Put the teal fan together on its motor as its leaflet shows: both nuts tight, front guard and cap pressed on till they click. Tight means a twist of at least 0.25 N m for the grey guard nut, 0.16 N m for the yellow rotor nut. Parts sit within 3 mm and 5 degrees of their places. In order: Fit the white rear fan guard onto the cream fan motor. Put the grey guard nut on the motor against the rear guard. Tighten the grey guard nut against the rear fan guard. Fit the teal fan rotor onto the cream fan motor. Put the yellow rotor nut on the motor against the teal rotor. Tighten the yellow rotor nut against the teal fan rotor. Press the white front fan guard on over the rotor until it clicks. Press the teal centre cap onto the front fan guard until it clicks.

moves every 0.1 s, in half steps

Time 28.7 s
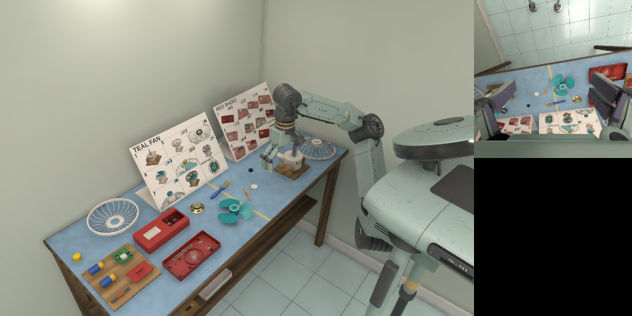C536 R539679487500600500422500438120e615660511

hold
R500494500
R500480500e500482500
R500466500e500464500
R500458500e502456501
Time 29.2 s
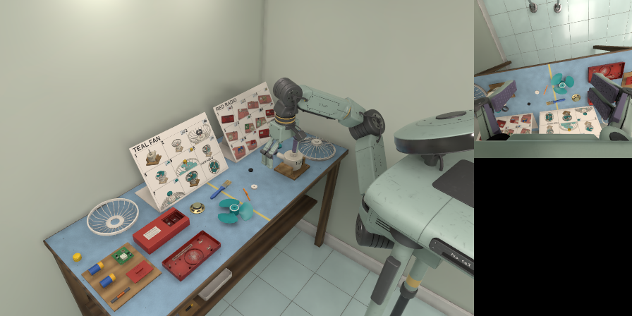C536 R539674487500600500422500438120e615656511

R500466500e502462501
R500478500e502476501
hold
hold
hold
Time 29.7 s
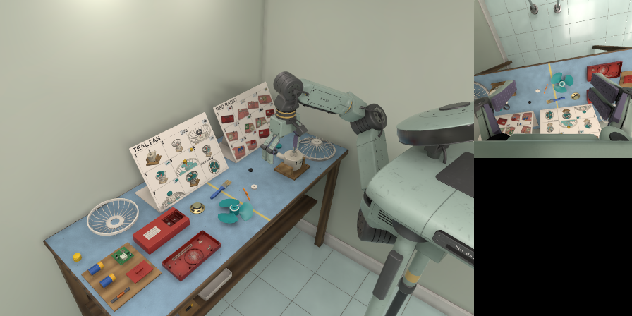C536 R539669487500600500422500438120e615651511

hold
hold
B504503502
B513508505
B523514508
B532519511
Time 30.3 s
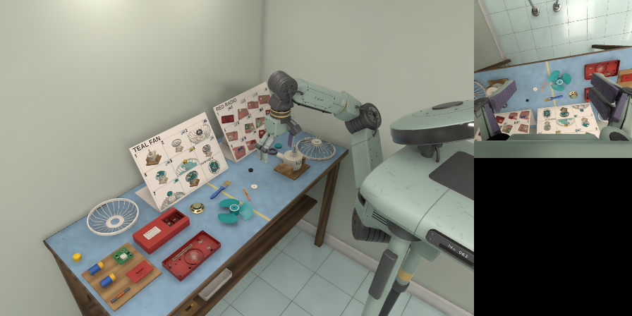C536 R532669487499600500423500437120e608651512

B540524514
B546528517
B551532519
B555534521
B556535521
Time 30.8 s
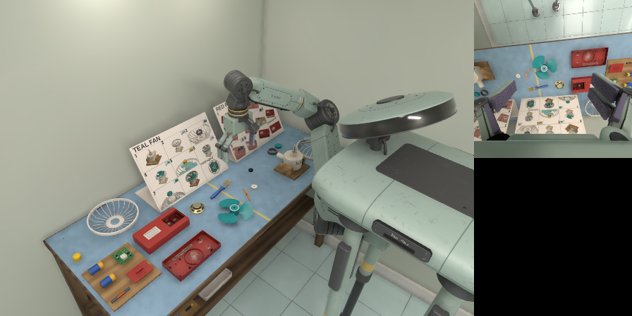C536 R497669490500600500427500432120e571651519

B555535520
B554534520
B550531519
B545528517
B538524514
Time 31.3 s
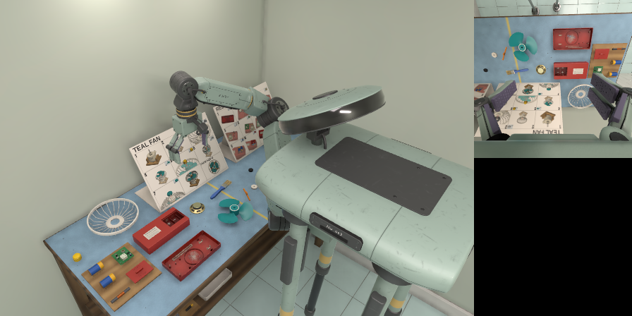C536 R459669489500600500432500427120e531651524

B531519511
B521513508
B512507505
hold
hold
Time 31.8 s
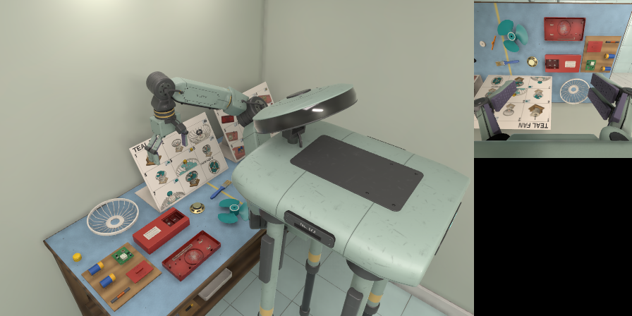C536 R445669488500600500434500425120e516651525

hold
hold
hold
R480518496500494500460
R454538492500488500460
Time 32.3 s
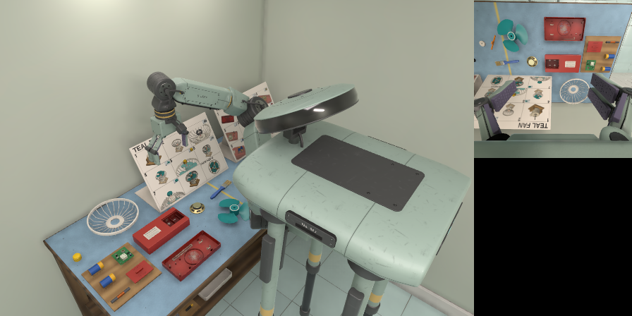C536 R445669488500600500434500425120e515651525

R427560487500484500460
R411572484500480500460
R401580480500476500460
R398582481502474501460
R399580482500474503460
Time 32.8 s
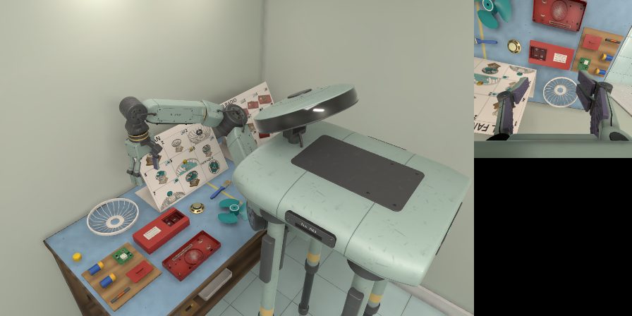C536 R420690484501600500451501413081e494660525

R399580482500476503460
R398582483500476503464
R398584483500474503500
R401584483500476503500
R402588482500476503500
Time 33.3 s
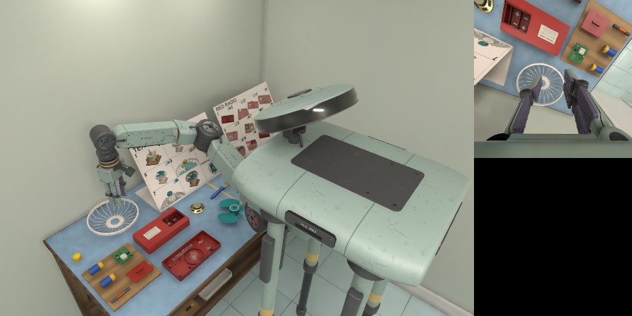C536 R393712479501600500472500404036e472672517

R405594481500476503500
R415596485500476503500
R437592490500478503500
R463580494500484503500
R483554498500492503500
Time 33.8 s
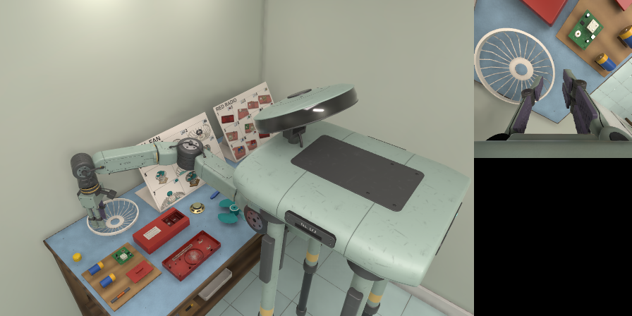C536 R374736475501600500492500400036e457685508

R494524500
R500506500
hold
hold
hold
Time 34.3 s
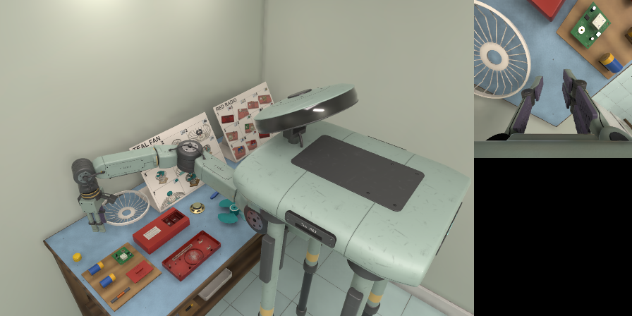C536 R374739475500600500493500400036e457687509

hold
hold
R509488513
R521478531
R532474549
R537480555
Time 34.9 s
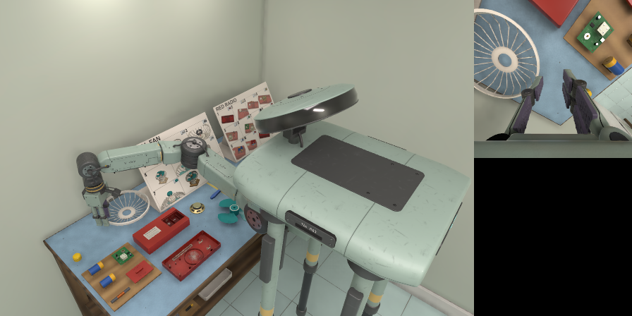C536 R378736481500600500493500400036e462685513

R527500545
R516522527
R508526512
R502516504
R500506500
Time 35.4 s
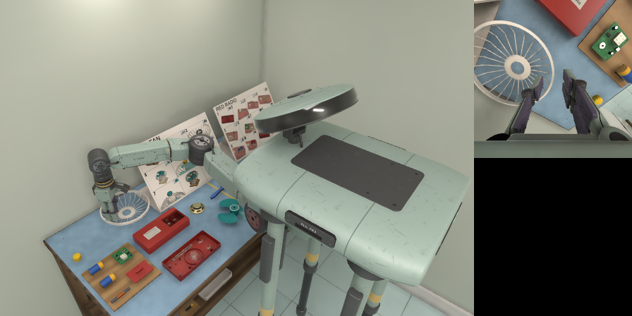C536 R382739488500600500493500400036e467686518

hold
hold
hold
hold
R500528500
R500556500500500500488
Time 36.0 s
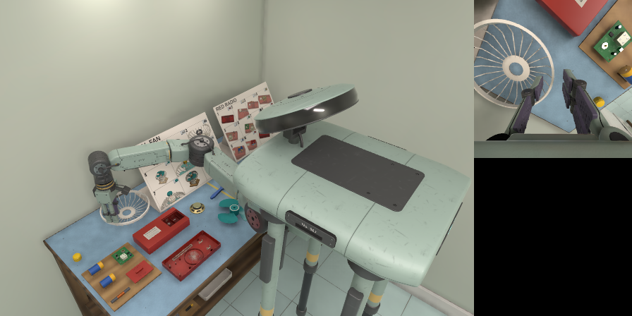C536 R382743488500600500493500400035e467687518

R500562500
R500548500500500500466
R500528500
R498510499
hold
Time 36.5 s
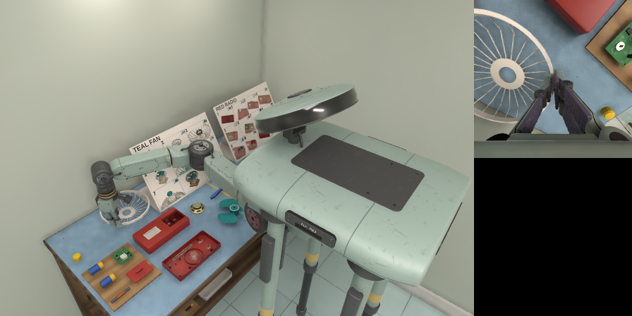C536 R382752488500600500493500400004e467693519

hold
hold
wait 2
R502498501
hold
hold
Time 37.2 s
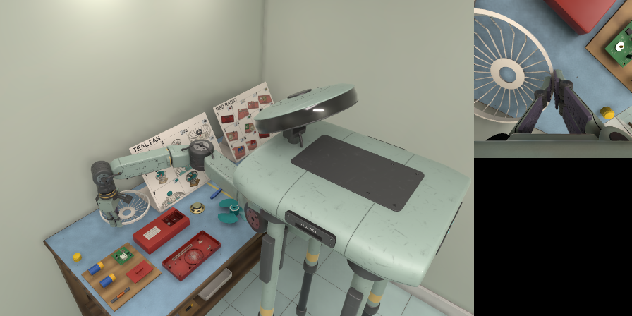C536 R382752488500600500493500400004e467693519

hold
R501478498
R502452494503500500500
R510424479504500501500
R517410462506500500500
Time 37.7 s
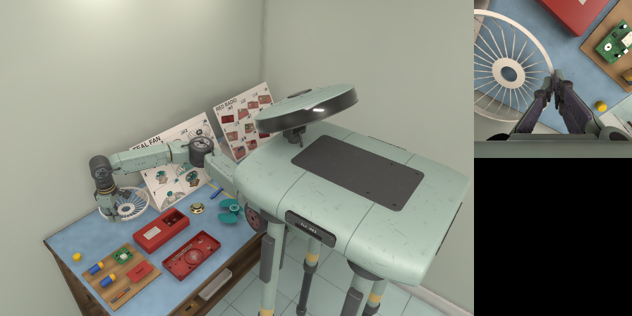C536 R383742486500600501493501400004e467688519

R522400453506500500500
R526400448504500498500
R526398454
R526396461
R522390469
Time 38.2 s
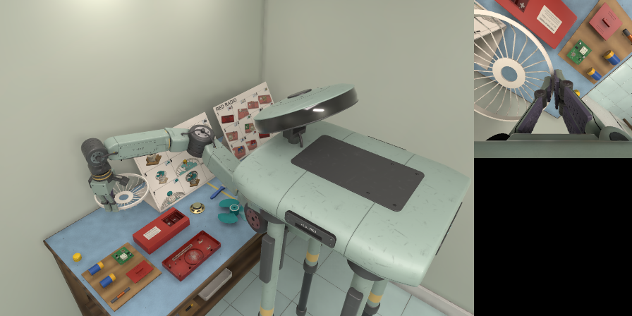C536 R390715474500600504493504400004e467673514

R520386477
R515388489
R510398501
R506422505
R503446505
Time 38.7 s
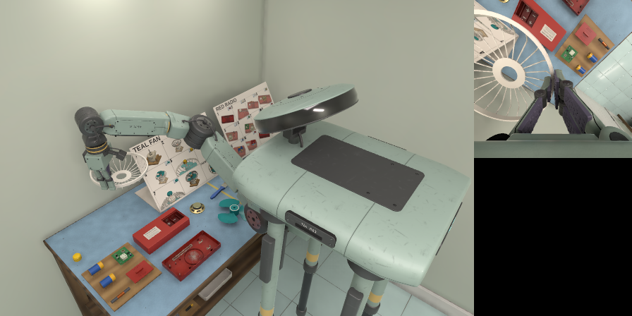C536 R394687472500600504493504400004e468660508

R502472504503498500500
hold
hold
hold
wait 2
B499499497
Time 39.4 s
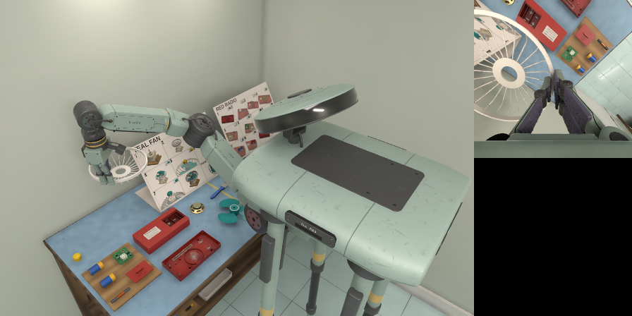C536 R394684472500600504494504400004e468658506

B498497490
B496493480
B494490469
B492487459
B491484449
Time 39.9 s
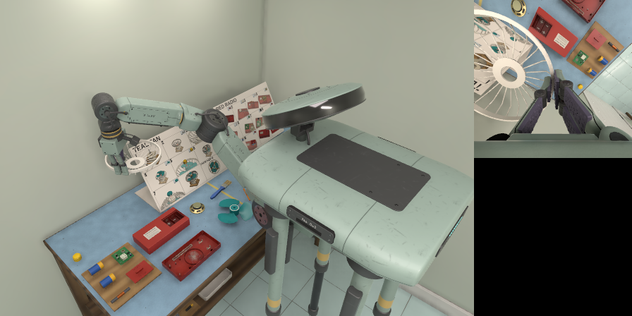C536 R404684489501600505485505401004e482658516

B490482442
B488480436
R500498500 B486478430
B485476425
B485476423
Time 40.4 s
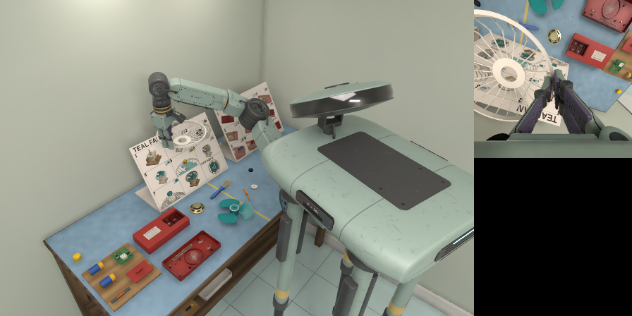C536 R441684530502600504461504408004e523658537

B486476424
B486477425
B486478428
B487479432
B488481437
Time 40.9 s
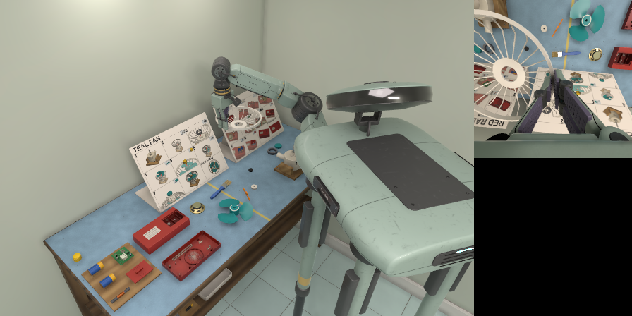C536 R493683563502600503437504422004e573658548

B489482442
B491485452
B493487460
B495491470
B497494481
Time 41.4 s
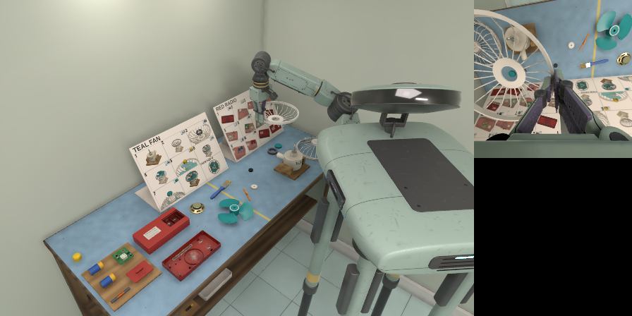C536 R529683577503600503425504435004e605658548

hold
hold
hold
hold
hold
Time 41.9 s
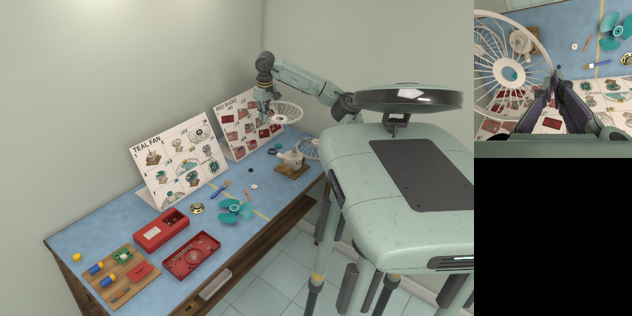C536 R531684577503600503424505436004e607658547

R511512511500514500500
R523528526500530500500
R538548539500548500500
R544562544500560500500
R546576542500566500500
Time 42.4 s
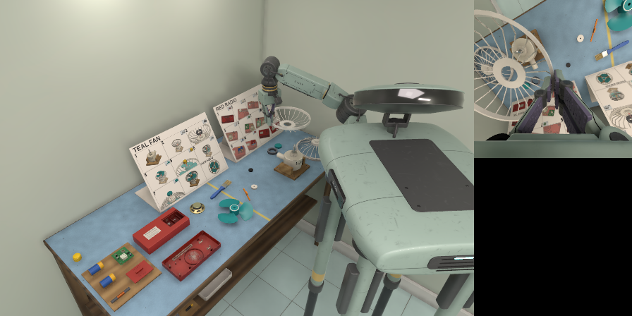C536 R537691584504600502409504458004e614662549

R544584536502566498500
R528578521502552498500
R511566511500538500500
R502540502500520500500
R500520500
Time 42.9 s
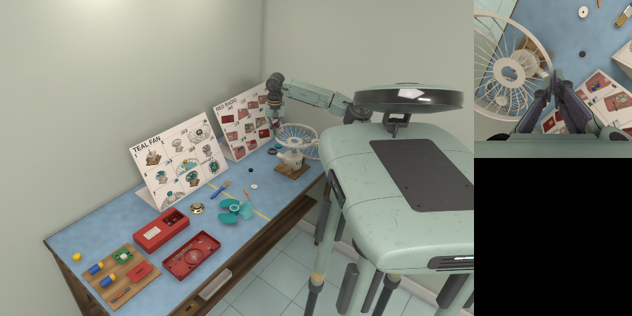C536 R544711590504600500400504506004e621669551

hold
R500500500
hold
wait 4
R498500500
hold
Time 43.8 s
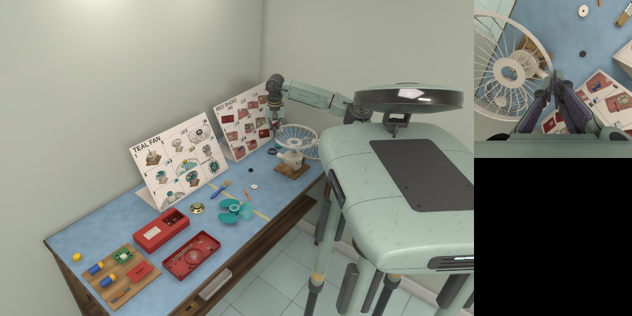C536 R544713590504600500400504506004e621669551

hold
hold
R502524500
R502550500498500498500
R502562502
R500558502
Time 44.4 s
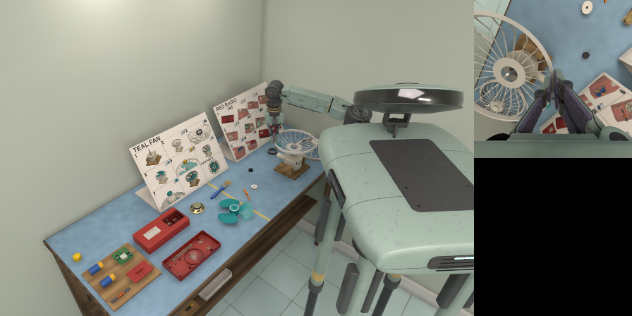C536 R544722590505600499400505506004e622673552

R500546500
R500536498
R500522500
R500512500
hold
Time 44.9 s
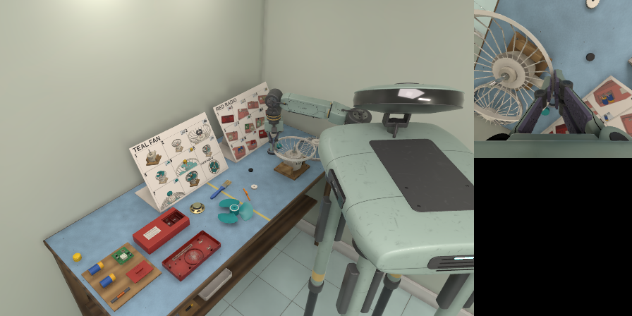C536 R544730590505600499400505506004e623677553

hold
hold
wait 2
R500498500500500500516
hold
R500498500
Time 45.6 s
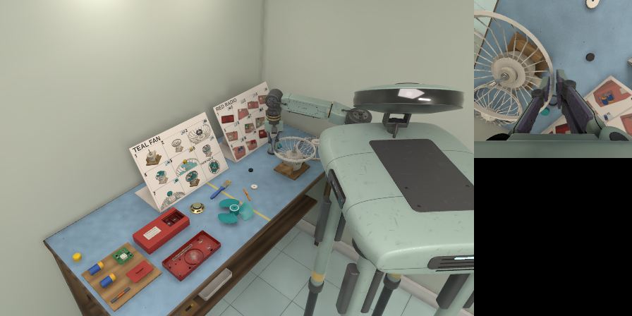C536 R544730590505600499400505506015e623677553

hold
hold
hold
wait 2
R500480500
R500460504500502502540
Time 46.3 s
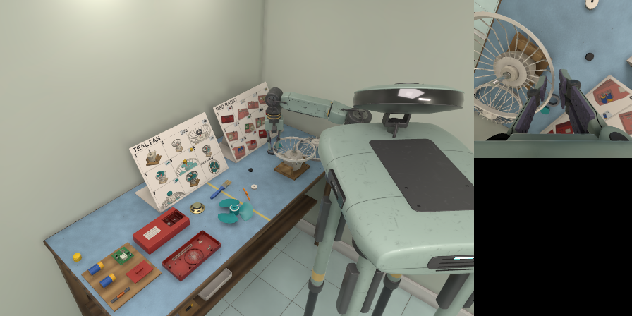C536 R544727591505600499400505506022e623677553

R499452528500506504540
R497456557500512504540
R498474583500516504540
R502496602502518504537
R506524606502518504500
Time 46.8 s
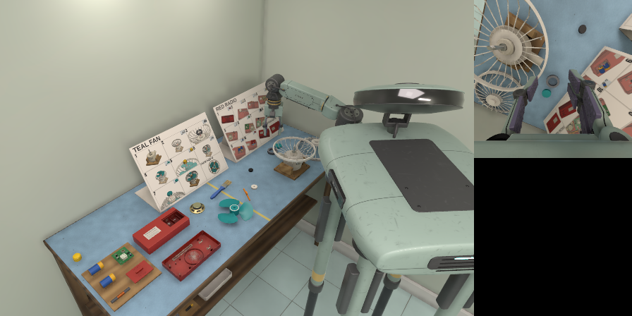C536 R544720610501600499402501519059e614675554

R509546598502518502500
R515570575504518500500
R519586550504518500500
R515586527502516500500
R507574511502512500500
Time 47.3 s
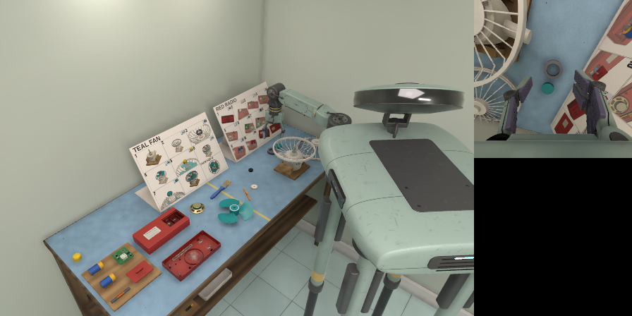C536 R548740625500600499406501534074e606685557

R500548504
R500522502
R500506500
hold
hold
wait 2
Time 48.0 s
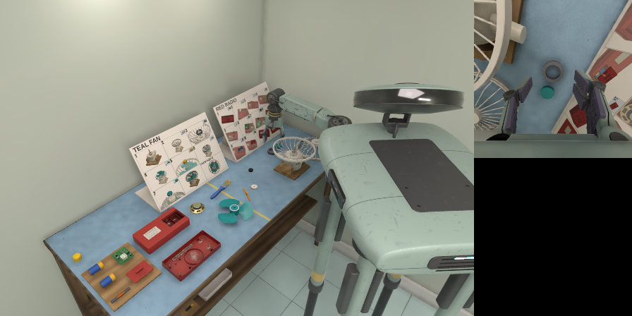C536 R548744625500600500406500535074e607688557

R500518500
R500536500500500500491
R500548502
R500550502
R498544500
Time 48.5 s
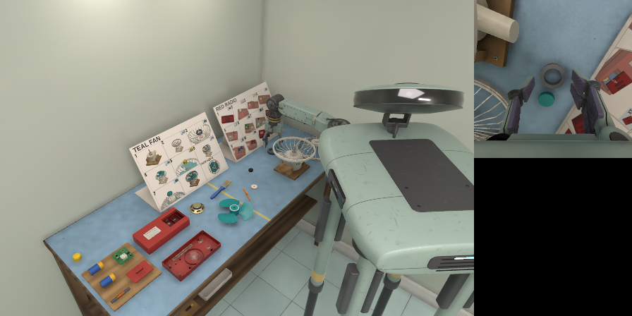C536 R548752625500600500406500535066e607693557

R500532500500500500479
R500516502
R500506502
hold
hold
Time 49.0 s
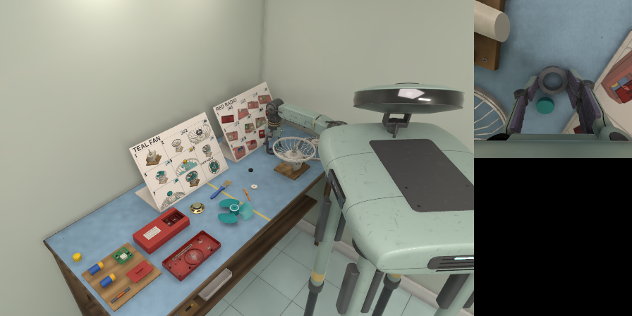C536 R548758626500600500406500535052e607695558

R500476500500496500500
R500448498500488500500
R502414496500474500500
R507394491500460500500
R510382481500454500500
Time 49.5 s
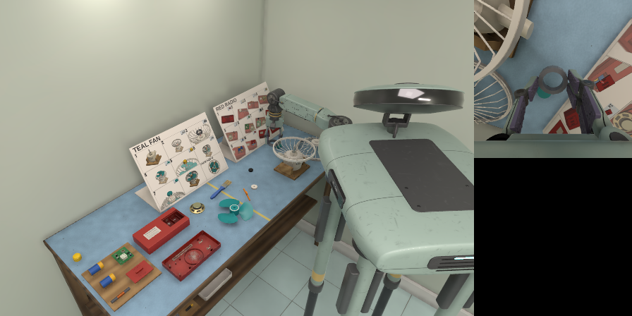C536 R548745625500600500402500522052e608687557

R517384470500452500500
R526392453500450500500
R536406436498452500500
R547422419498450500500
R556444408498450498500
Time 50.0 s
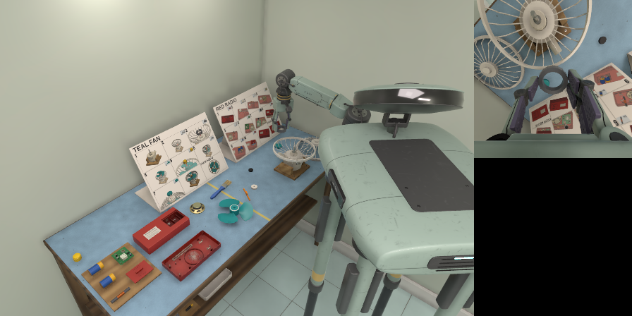C536 R556714610499600501404500471052e624673552

R557476402496452498500
R555502402496454500500
R541532428496462500500
R526548455496472498500
R510542481498486498500
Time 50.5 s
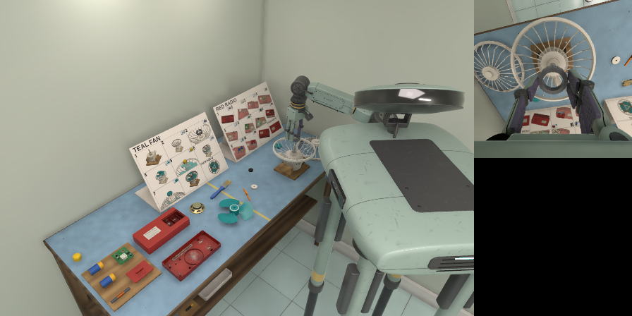C536 R569716589500600500421500438052e645675545

R502522496
R502508500
hold
R500502500
hold
hold
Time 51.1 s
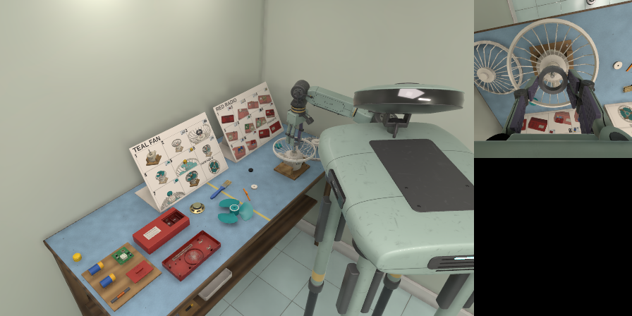C536 R569719589500600500422500437052e646676545

hold
R502524500500494500500
R502550502500486500500
R502562502500482502500
R500554500500484502500
